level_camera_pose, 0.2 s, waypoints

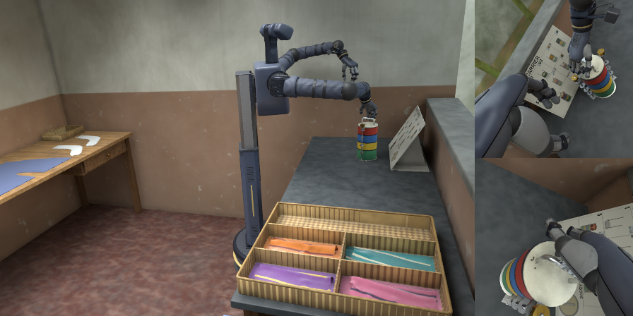R 692 621 2138, -10 99 -11, 67 15 72, 0, tips 64 95 79, 23 80 105, 5 84 111, -14 78 106, -24 37 54. L 661 409 2378, 0 100 0, -56 0 83, 46, tips 15 -16 124, 23 -77 126, 6 -77 125, -10 -40 66, -22 -39 59. Base. Camera 1630, -3 34 94, 100 8 0
R673655785490599489567515572000t500500500i500500500m500500500r500500500l500500500 L665602845500600500444500583046t500500500i500500500m500500500r500500500l500500500 B500500500

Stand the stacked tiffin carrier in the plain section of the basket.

R673656784489599488567516572000
